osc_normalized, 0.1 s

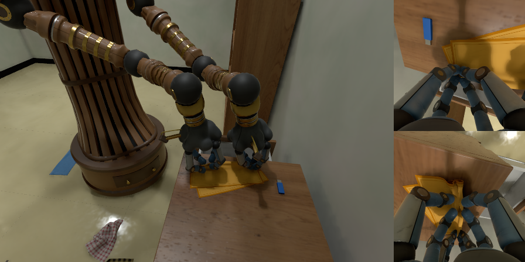R 785 101 309, 17 17 -97, -23 96 13, 28, tips 0 -28 174, 19 0 171, 0 20 172, -19 0 172. L 872 224 312, 15 21 -97, 18 -97 -18, 2, tips 0 11 180, 12 3 182, -1 -11 182, -14 -3 180. Camera 1134 -210 817, -63 47 -62, 60 80 1

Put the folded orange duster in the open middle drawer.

[0.004, 0.004, 0.003, 0.000, 0.000, 0.000, 0.63, 0.000, -0.032, 0.014, 0.043, 0.000, 0.022, 0.000, 0.048, 0.024, -0.048, 0.000, 0.023, 0.000, 0.000, 0.000, 0.000, 0.000, 0.000, 1.00, 0.000, 0.000, 0.000, 0.000, 0.000, 0.000, 0.000, 0.000, 0.000, 0.000, 0.000, 0.000]
